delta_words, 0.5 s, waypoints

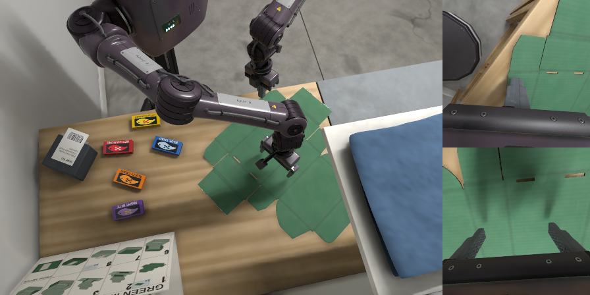R 189 1010 305, 2 100 -2, -69 3 72, 110. L 150 999 552, 13 97 -20, 70 -23 -67, 0. Base. Camera 1054, 1 94 33, 100 -1 0

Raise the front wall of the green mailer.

R right 7 down 29 near 2 tipaway 1 tipleft 1 L left 75 down 25 near 40 tipaway 12 cw 2 tipleft 8 open 1 B500500500
